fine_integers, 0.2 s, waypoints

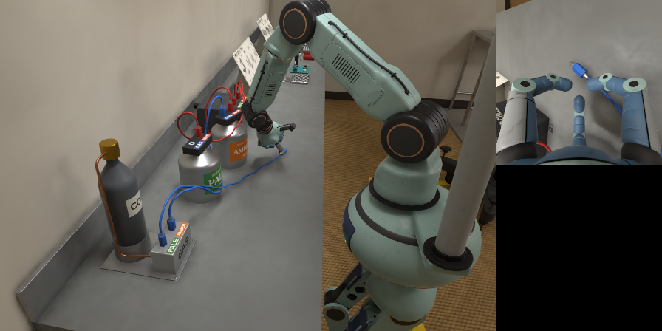R 342 -396 875, -28 -59 -76, 32 69 -65, 25, tips 0 -20 133, 18 10 133, -17 10 132. Base. Camera 228 778 1516, 16 -83 -53, -98 -20 1
34238,-39551,87491,-6021,-27468,10118,2456,0,-2043,13267,1758,1003,13253,-1742,1017,13245,0,0,0

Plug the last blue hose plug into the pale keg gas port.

34140,-39975,86599,-5888,-27497,10193,2487,0,-2022,13234,1782,1011,13267,-1690,1057,13212,10,-1,0
